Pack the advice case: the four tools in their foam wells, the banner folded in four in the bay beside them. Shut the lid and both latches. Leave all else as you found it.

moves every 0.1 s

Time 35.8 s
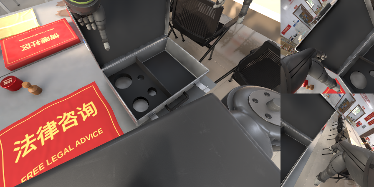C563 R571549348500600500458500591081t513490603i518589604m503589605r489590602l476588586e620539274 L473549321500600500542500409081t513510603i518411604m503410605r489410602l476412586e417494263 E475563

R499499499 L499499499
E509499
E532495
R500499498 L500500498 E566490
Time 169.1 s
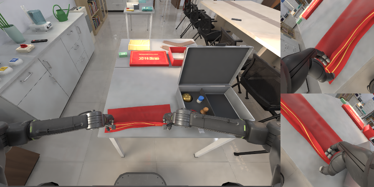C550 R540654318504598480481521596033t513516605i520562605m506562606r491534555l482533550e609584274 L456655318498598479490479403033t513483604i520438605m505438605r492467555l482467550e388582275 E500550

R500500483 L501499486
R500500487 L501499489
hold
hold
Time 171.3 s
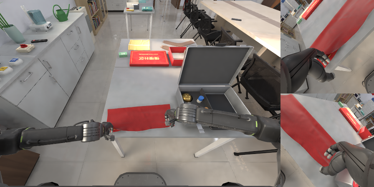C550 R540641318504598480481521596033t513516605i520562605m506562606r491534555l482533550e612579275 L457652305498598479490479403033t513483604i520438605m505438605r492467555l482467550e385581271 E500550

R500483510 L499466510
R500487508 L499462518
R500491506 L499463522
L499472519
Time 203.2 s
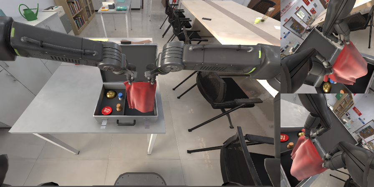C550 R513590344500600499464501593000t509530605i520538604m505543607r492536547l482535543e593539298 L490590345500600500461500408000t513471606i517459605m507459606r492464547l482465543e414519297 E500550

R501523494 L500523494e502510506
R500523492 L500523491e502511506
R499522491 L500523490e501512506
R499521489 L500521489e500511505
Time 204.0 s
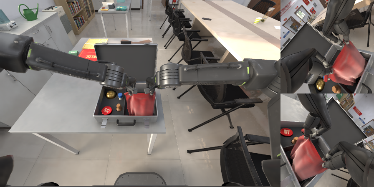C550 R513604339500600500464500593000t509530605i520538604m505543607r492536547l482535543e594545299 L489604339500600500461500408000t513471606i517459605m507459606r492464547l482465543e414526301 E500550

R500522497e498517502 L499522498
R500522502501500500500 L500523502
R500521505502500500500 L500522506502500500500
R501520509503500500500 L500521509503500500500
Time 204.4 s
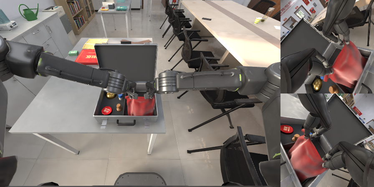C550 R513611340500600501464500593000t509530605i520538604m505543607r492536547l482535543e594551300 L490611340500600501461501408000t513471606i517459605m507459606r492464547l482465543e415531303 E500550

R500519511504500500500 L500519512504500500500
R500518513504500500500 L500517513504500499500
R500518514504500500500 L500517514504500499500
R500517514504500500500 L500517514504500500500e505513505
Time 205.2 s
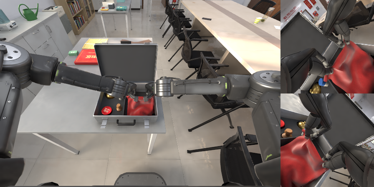C550 R513622349501600508464492593000t509530605i520538604m505543607r492536547l482535543e591558301 L490622350500600509461508408000t513471606i517459605m507459606r492464547l482465543e418541306 E500550

R500508509503500500500 L500509508
R500505505 L499505504502500500500
hold
hold
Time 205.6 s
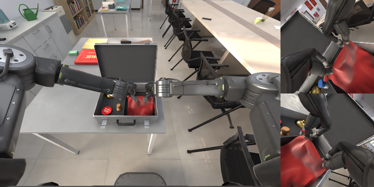C550 R513624351501599510464491593000t509530605i520538604m505543607r492536547l482535543e590560301 L490624352500599510461510409000t513471606i517459605m507459606r492464547l482465543e418543306 E500550

hold
R500499499
hold
hold
hold
hold
R501499499
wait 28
R500502502 L500501503
R500504506501500500500 L500504507501500500500
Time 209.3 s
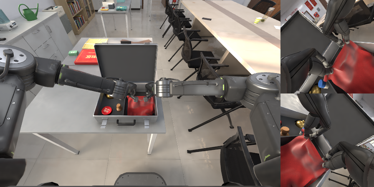C550 R513624352501599510464491593000t509530605i520538604m505543607r492536547l482535543e590560301 L490624352500599511461510409000t513471606i517459605m507459606r492464547l482465543e418543307 E500550

R500508511502500500500 L500507512502500500500
R500510515503500500500 L500510515503500500500
R499512517503500500500e491505504 L499512517503500500500
R499512517503500500500 L499513517503500500500
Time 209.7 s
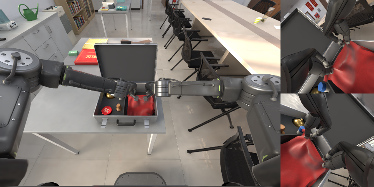C550 R513627356500599512464489593000t509530605i520538604m505543607r492536547l482535543e588562302 L490627357500599513461512409000t513471606i517459605m507459606r492464547l482465543e420546307 E500550

R498512517504500500500 L499513518503500500500
R498513517504500500500 L500512518504500500500
R499513517504500500500e492508502 L500512518504500500500e509513503
R500514517504500500500e489511503 L499512517504500500500e509513503
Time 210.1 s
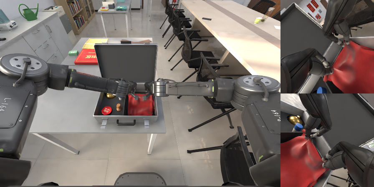C550 R512631362501599516464485592000t509530605i520538604m505543607r492536547l482535543e585564303 L490631363500599516461515409000t513471606i517459605m507459606r492464547l482465543e422550308 E500550

R500513517504500500500 L499513517504500500500e510513503
R500513518505500500500 L499513517505500499500
R500513517505500500500 L500514518505500499500
R499513516505500500500 L500513517505500500500
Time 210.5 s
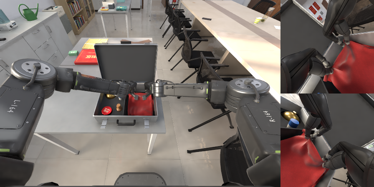C550 R512636368501598520464481591000t509530605i520538604m505543607r492536547l482535543e582568303 L490636369501598520461519410000t513471606i517459605m507459606r492464547l482465543e424555309 E500550

R500511513 L500511514504500500500
R500509510503500500500 L500507509503500500500
L500504505
hold
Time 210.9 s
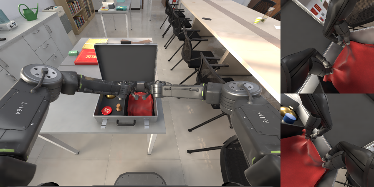C550 R512639372501597523464478591000t509530605i520538604m505543607r492536547l482535543e580571304 L490639373501597523461522411000t513471606i517459605m507459606r492464547l482465543e426559309 E500550

L500500500501500500500
hold
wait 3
R501500500 L500500500
R501501501 L500501501
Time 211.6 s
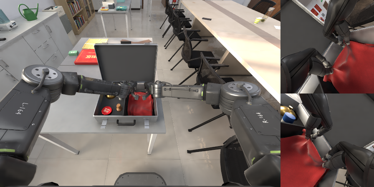C550 R512639372501597524464478591000t509530605i520538604m505543607r492536547l482535543e580571304 L490639373501597524461522411000t513471606i517459605m507459606r492464547l482465543e426559309 E500550

R501503502 L500502503501500500500
R500504504501500500500 L500503503
R500504504 L500504504
R500504504 L500504504
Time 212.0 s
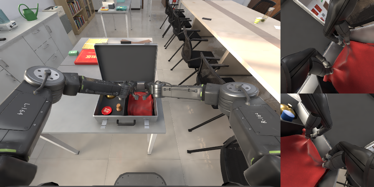C550 R513641374501597524464478591000t509530605i520538604m505543607r492536547l482535543e579572304 L490640374501597525461523411000t513471606i517459605m507459606r492464547l482465543e427561309 E500550

R500505504501500500500 L500504504501500500500
R500506504 L500505504
R500506503 L500505504
R500506503501500500500 L500506503501500500500
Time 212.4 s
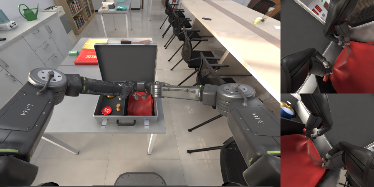C550 R513643375501597525464477590000t509530605i520538604m505543607r492536547l482535543e577573304 L490642376501597525461523411000t513471606i517459605m507459606r492464547l482465543e428562309 E500550

R500506503 L500506503
R501506503 L500506503
R501506503 L500506502
R501506502 L499506502
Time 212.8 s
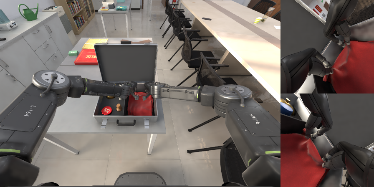C550 R513645377501597526464476590000t509530605i520538604m505543607r492536547l482535543e576575304 L490644377501597526461524411000t513471606i517459605m507459606r492464547l482465543e430564309 E500550

R501506502 L499507502
R501507502 L499507502
R500507502 L499507502
R500506501 L500506501
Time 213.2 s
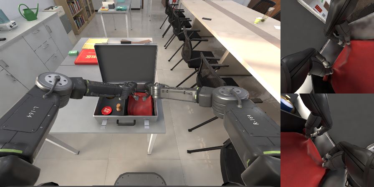C550 R513647377501597525464476590000t509530605i520538604m505543607r492536547l482535543e575577303 L490646378501597526461524411000t513471606i517459605m507459606r492464547l482465543e431566309 E500550

R499504501 L500505501
L500503500
hold
R500500499
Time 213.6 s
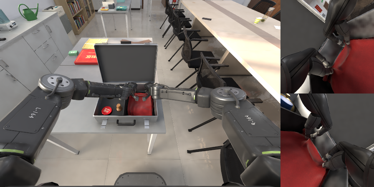C550 R513648378501597526464476590000t509530605i520538604m505543607r492536547l482535543e574577303 L490648379501597526461524411000t513471606i517459605m507459606r492464547l482465543e431568309 E500550

hold
hold
R500501498t505524491i497493497m499489493 L500501498t502474490i499511496m497510494
R500502497t504511496i500503500m500499496r500500501l500500502 L500502498t501487495i501501499m499500497r500500502l501501502
Rt504496499i501514501m500510498r500498506l501498506 L500502498t500503498i502489501m499489499r500501503l501501505
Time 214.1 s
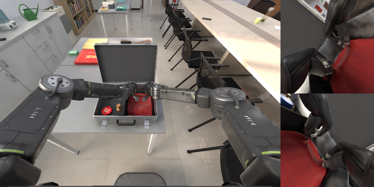C550 R513649378501597526464476590000t509531605i520541605m506545606r492536548l482535544e574578303 L490649379501597526461524411001t513470605i519457606m507457606r492464548l482466544e431568309 E500550

Rt503490499i501514501m500514499r500498507l500499505 Lt499509499i501486501m500485500r500502507l500501506
Rt503487500i500517500m500514500l500499502 Lt499511499i501484500m499484499
Rt501492500i499511500m500507500r500500503l500500501 Lt500508500i501491499m499491500l500501502
Rt500497500i499505500m500501500l500500501 Lt500503500i500497499m499497500r500500502l500500501
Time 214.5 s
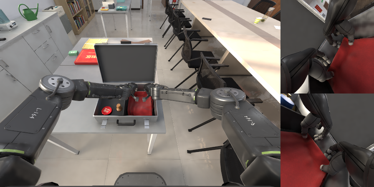C550 R513649378501597526464476590026t513520604i520558606m506559605r492534555l482533548e574578303 L490649379501597526461524411026t512480604i520441605m506441605r492466555l482467549e431569309 E500550

hold
Rl500500501 Lt500499500m500501500
Rt500501500 Lt500499500
R500498499 L499498499
R500492499l501500501 L500493498e502491502
R500484498 L500485497e499486503
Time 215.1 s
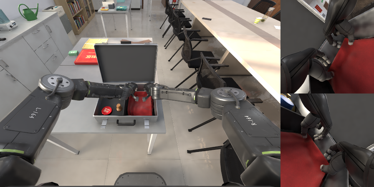C550 R513648378501597526464476590025t513521604i520558606m505558605r492534555l482533550e574578303 L490648379501597526461524411025t512479604i519442605m506442605r492466555l482467550e431568309 E500550

R500474497e506482505 L500475497
R500466496e509476505 L499466496
R501462493498500500500 L498462493498500500500
R502461489496500500500 L498461489496500500500
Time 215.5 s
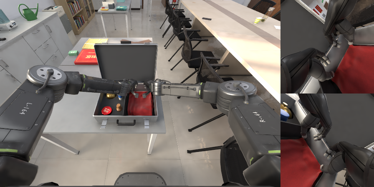C550 R513638377501597525464477590024t513521604i520558606m505558605r492534555l482533550e577571304 L490638377501597525461524411025t512479604i519442605m506442605r492466555l482467550e429560310 E500550

R503462485495500500500 L497462484495500500500
R504463482494500500500 L496463481494500500500
R504464479494500500500 L495464477494500500500e483473495
R504466476494500500500 L495465476494500500500
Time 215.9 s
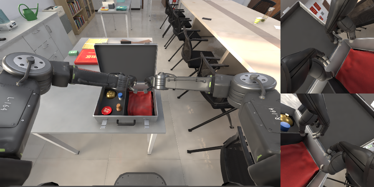C550 R514627371500598519464482592024t513521604i520558606m505558605r492534555l482533550e583563304 L488627372501598520461519410025t512479604i519442605m506442605r492466555l482467550e424550309 E500550

R504467474494500500500 L495467474494501500500
R504469472494500500500e515475495 L495468472493501500500
R504470471493500500500 L495470471493500500500
R504473471493500500500 L496473471494500500500
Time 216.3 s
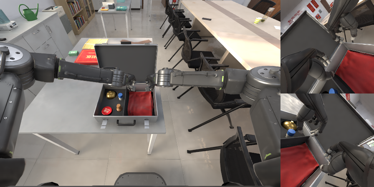C550 R515618363500599513465488593024t513521604i520558606m505558605r492534555l482533550e588556302 L487617363501599513461513409025t512479604i519442605m506442605r492466555l482467550e418542306 E500550

R503478474 L496479475495500501500
R503484479496500500500 L497484480496500501500
L498490487
R501495493 L499495493498500500500
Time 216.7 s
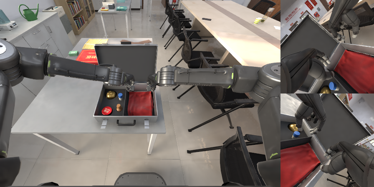C550 R516613357500600509465491593024t513521604i520558606m505558605r492534555l482533550e592552301 L486613357500600510461509408025t512479604i519442605m506442605r492466555l482467550e415537304 E500550

hold
hold
hold
R499503505499500500500t500497500i500502500m500503500 L502503504t500503500i500497500m500497500
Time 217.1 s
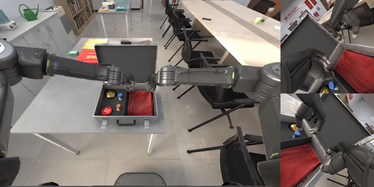C550 R516613356500600509465492593025t513521604i520558606m505558605r492534555l482533550e592552301 L486613357500600509461508408025t512479604i519442605m506442605r492466555l482467550e415536304 E500550

R498509511t500495500i500505500m500505500 L503508511499500500500t500505500i500495500m500495500
R496516520498500500500 L505516520498500500500
R495522526497500500500 L505523526497500500500
R495526528497500500500 L505527528497500500500e525517512
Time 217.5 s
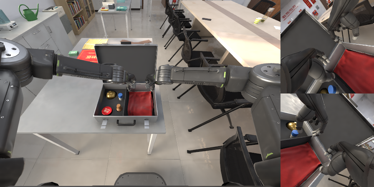C550 R515618363500600506464495593034t513516604i520563606m506563605r492534555l482533550e588554303 L487618363500600506461506408034t512484604i520437605m506437605r492466555l482467550e419539306 E500550

R495528528497500500500e475513511 L506529527e523524511
R495531525498500500500 L506531524498500500500e521531510
R495534522498500500500 L505534522498500500500
R496537519498500500500 L503537519497500500500
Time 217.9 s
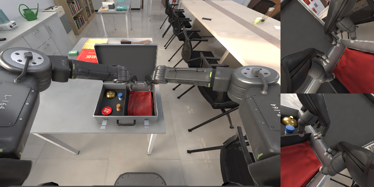C550 R513628371500600502464498593034t513516604i520563606m506563605r492534555l482533550e581558306 L489628371500600503461502408035t512484604i520437605m506437605r492466555l482467550e425546309 E500550

R497537517498500500500 L502537517
R498532513498500500500 L502531513498500500500
R499524509 L502524508
R499514504 L501514504
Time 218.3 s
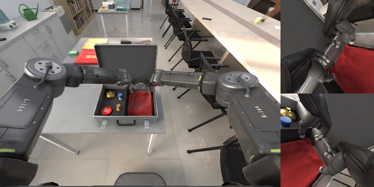C550 R513637375500600500464500593034t513516604i520563606m506563605r492534555l482533550e574564307 L490638375500600500461500408035t512484604i520437605m506437605r492466555l482467550e431555310 E500550

R499507501
hold
hold
hold
L500500498
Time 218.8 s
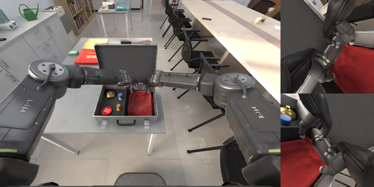C550 R513639375500600500464500593034t513516604i520563606m506563605r492534555l482533550e573566307 L490639376500600500461500408035t512484604i520437605m506437605r492466555l482467550e432556311 E500550

R500501498 L500502498
R500504498 L500505498
R501506498 L500506499
R501507499 L500507499
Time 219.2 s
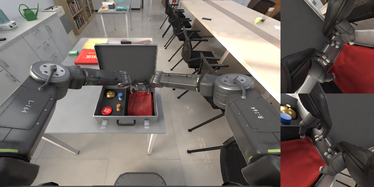C550 R513640375500600500464500593034t513516604i520563606m506563605r492534555l482533550e573566307 L490640376500600500461500408035t512484604i520437605m506437605r492466555l482467550e433557311 E500550

R500507499 L500507499
R500507499 L500507499
R500507498 L500507498
R500507498 L500507498
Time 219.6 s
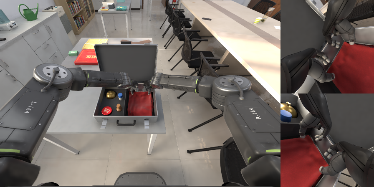C550 R513643375500600500464500593034t513516604i520563606m506563605r492534555l482533550e572568307 L490643376500600500461500408035t512484604i520437605m506437605r492466555l482467550e433559311 E500550

R500506498 L500507498
R500507498 L500507498
R500507498 L500507499
R500507499 L500507499
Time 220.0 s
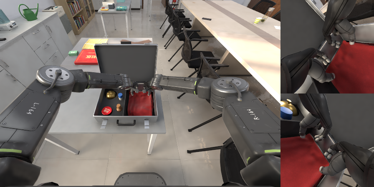C550 R513645375500600500464500593034t513516604i520563606m506563605r492534555l482533550e572569307 L490645376500600500461500408035t512484604i520437605m506437605r492466555l482467550e434561311 E500550

R500507499 L500507499e502511499
R500507499e494503501 L500507498e501512499
R500507498 L500507498
R500506498 L499507498
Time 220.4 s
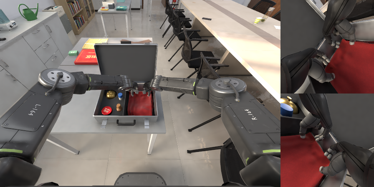C550 R513647375500600500464500593034t513516604i520563606m506563605r492534555l482533550e571570307 L490647376500600500461500408035t512484604i520437605m506437605r492466555l482467550e434564310 E500550

R501507498 L500507498
R501507499 L500507498
R501507499 L500507498
R500507498 L500507498
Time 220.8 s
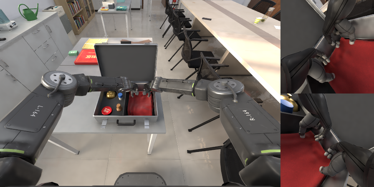C550 R513650375500600500464500593034t513516604i520563606m506563605r492534555l482533550e570571307 L490650376500600500461500408035t512484604i520437605m506437605r492466555l482467550e435566310 E500550

R500508498 L499507498
R500508498 L499507498
R500507498 L499507498
R500505499 L500506498
